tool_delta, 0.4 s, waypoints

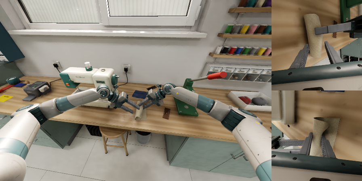R 37 542 503, -68 73 8, 72 69 -8, 29. L -7 521 457, 71 70 7, 70 -71 -8, 56. Base. Camera 588, 0 61 80, 100 0 0

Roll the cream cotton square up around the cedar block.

R501500500503500500497 L502502535500499500488 B500500500
